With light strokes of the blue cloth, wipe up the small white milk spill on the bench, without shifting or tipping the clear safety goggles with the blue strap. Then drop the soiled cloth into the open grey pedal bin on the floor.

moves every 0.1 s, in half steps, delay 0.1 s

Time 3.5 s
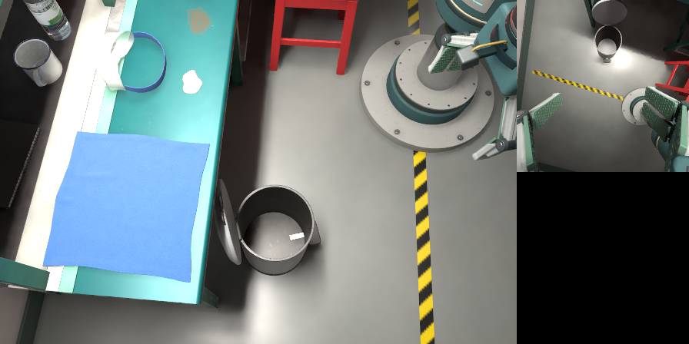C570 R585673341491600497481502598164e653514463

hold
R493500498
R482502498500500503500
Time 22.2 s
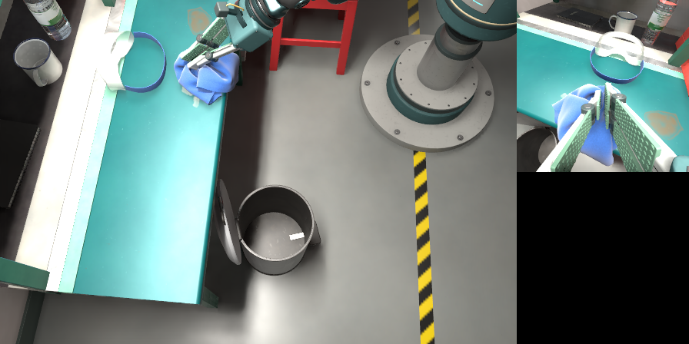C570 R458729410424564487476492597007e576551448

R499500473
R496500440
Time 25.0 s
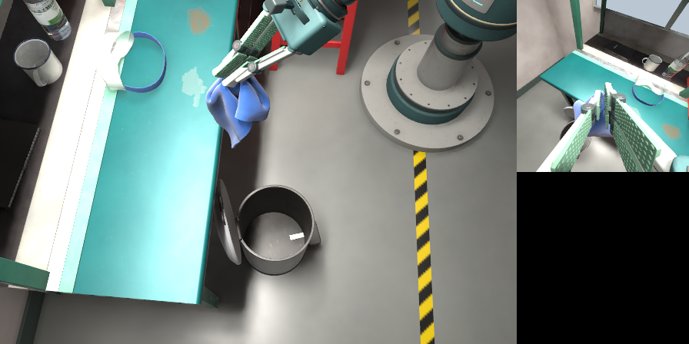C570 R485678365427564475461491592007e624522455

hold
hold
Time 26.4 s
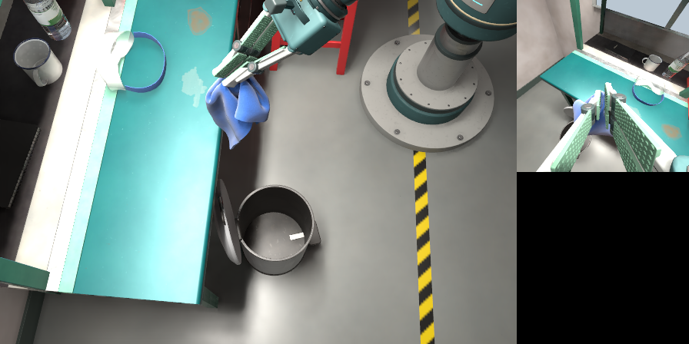C570 R485678365427564475461491592007e624522455

hold
hold
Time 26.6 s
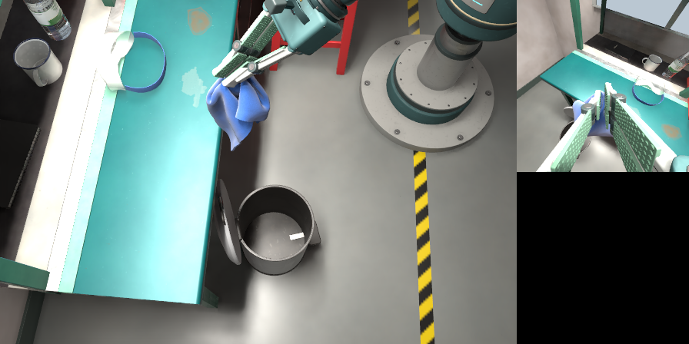C570 R485678365427564475461491592007e624522455

hold
hold
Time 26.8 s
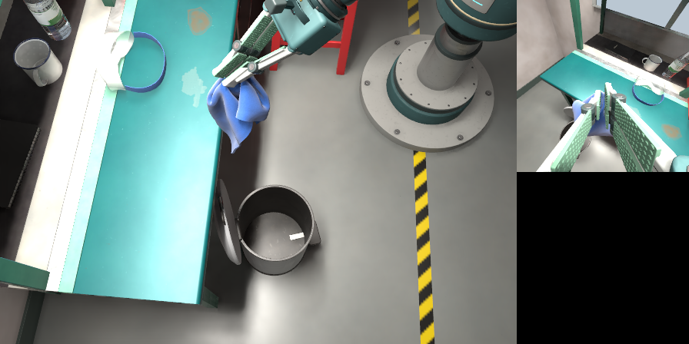C570 R485678365427564475461491592007e624522455

hold
hold
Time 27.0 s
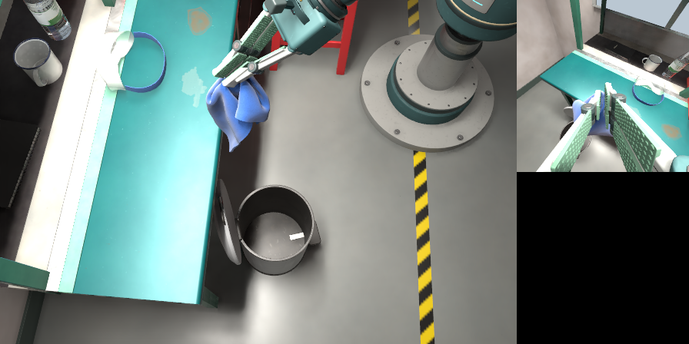C570 R485678365427564475461491592007e624522455

hold
hold
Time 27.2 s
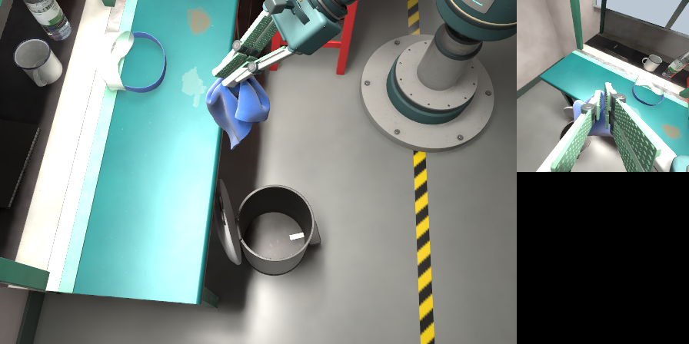C570 R485678365427564475461491592007e624522455

hold
hold
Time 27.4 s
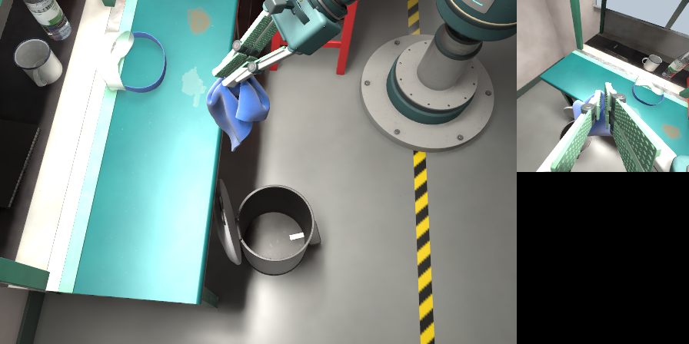C570 R485678365427564475461491592007e624522455

hold
hold
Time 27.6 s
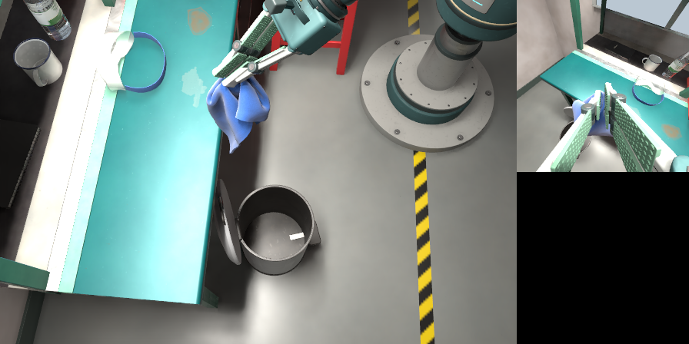C570 R485678365427564475461491592007e624522455

hold
hold
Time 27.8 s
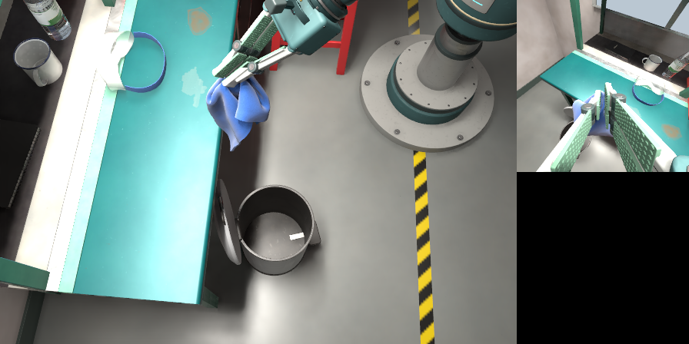C570 R485678365427564475461491592007e624522455

hold
hold
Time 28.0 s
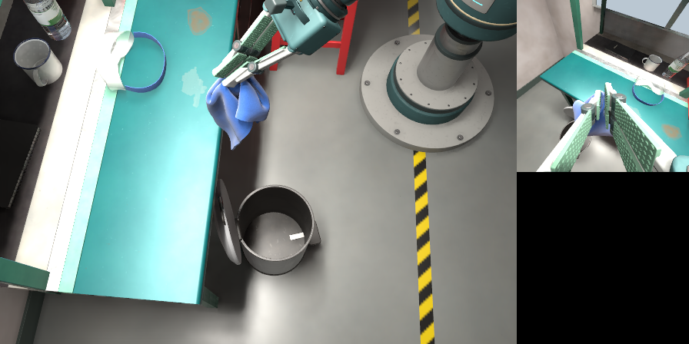C570 R485678365427564475461491592007e624522455

hold
hold
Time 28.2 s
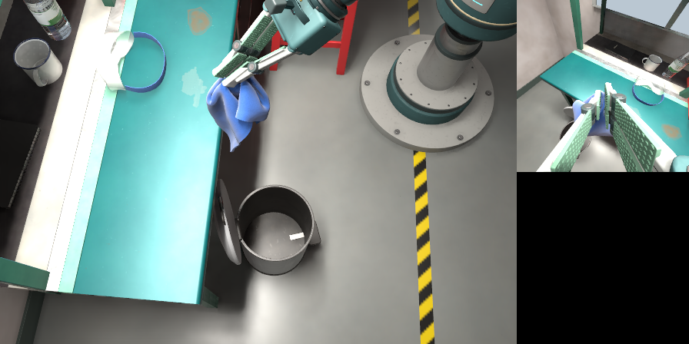C570 R485678365427564475461491592007e624522455

hold
hold
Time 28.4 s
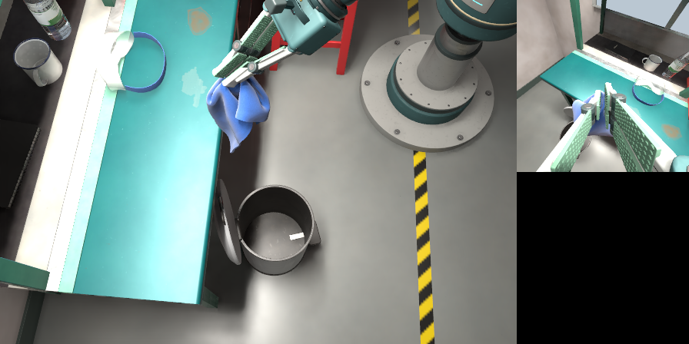C570 R485678365427564475461491592007e624522455

hold
hold
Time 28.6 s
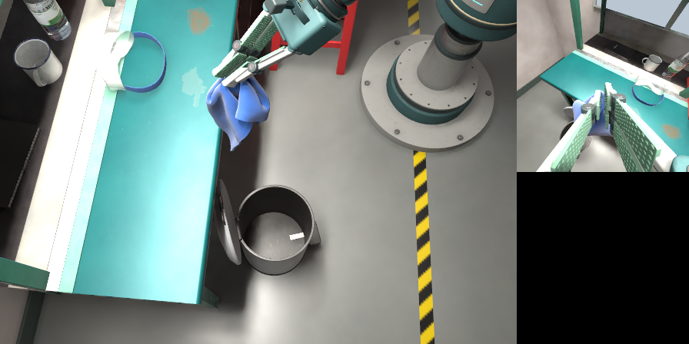C570 R485678365427564475461491592007e624522455

hold
hold
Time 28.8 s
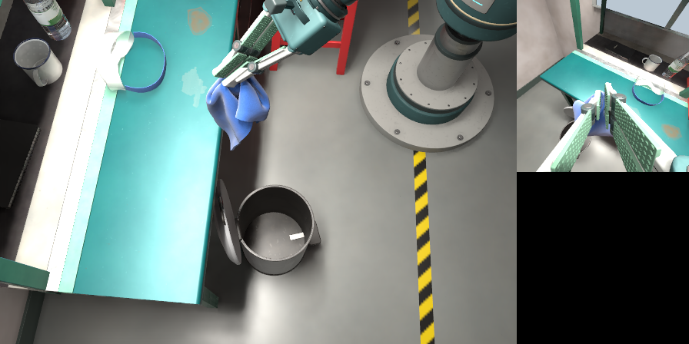C570 R485678365427564475461491592007e624522455

hold
hold
